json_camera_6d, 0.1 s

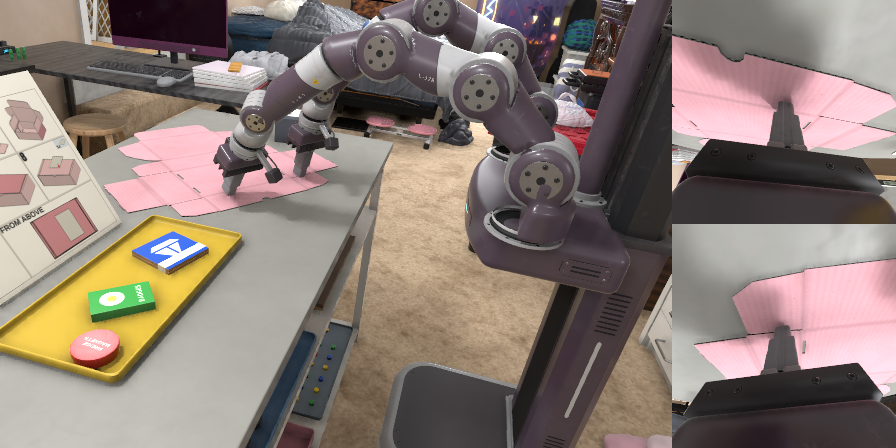R -89 -132 1209, -27 76 59, -70 27 -66, 0. L -235 -80 1079, -41 58 70, -73 26 -64, 0. Base. Camera 1283, 10 -88 -47
{"right": {"position": [-0.089, -0.132, 1.209], "rotation": [0.657, 0.595, -0.462, -0.704, 0.267, -0.658], "gripper": 0.000}, "left": {"position": [-0.235, -0.080, 1.079], "rotation": [0.552, 0.772, -0.317, -0.727, 0.258, -0.637], "gripper": 0.000}, "base": [0.000, 0.000, 0.000]}

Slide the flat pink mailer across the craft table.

{"right": {"position": [-0.075, -0.125, 1.214], "rotation": [0.665, 0.577, -0.474, -0.705, 0.277, -0.653], "gripper": 0.000}, "left": {"position": [-0.223, -0.077, 1.082], "rotation": [0.567, 0.752, -0.336, -0.728, 0.266, -0.632], "gripper": 0.000}, "base": [0.000, 0.000, 0.000]}
